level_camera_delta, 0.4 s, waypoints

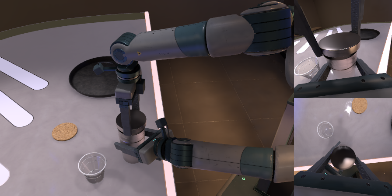R -64 617 662, 0 100 0, 20 0 98, 98. L -83 714 674, -66 42 63, 69 -1 72, 85. Camera 790, -2 62 78, 100 3 0

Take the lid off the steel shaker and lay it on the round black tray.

R500485499500500500490 L500500501500500500490
